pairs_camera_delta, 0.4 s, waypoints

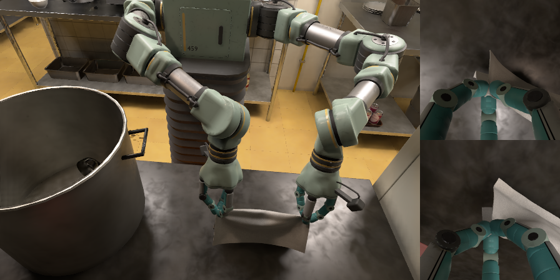R 20 166 625, -5 87 48, 100 7 -4, 0, tips 0 -6 148, 7 3 146, -7 5 147. L 232 182 616, -5 87 49, -56 38 -73, 1, tips 0 8 147, 7 -5 147, -6 -6 146. Camera 693, 3 -72 -70

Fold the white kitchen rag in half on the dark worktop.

R: position x=+0 y=+0 z=+1 grip=+45 thumb thumb_x=+0 thumb_y=+32 thumb_z=-25 index index_x=-35 index_y=-18 index_z=-34 middle middle_x=+36 middle_y=-22 middle_z=-35 | L: position x=+0 y=-1 z=+0 rotation rx=+0.1 ry=+0.0 rz=-0.1 grip=+43 thumb thumb_x=+0 thumb_y=-31 thumb_z=-23 index index_x=-37 index_y=+22 index_z=-37 middle middle_x=+33 middle_y=+21 middle_z=-34
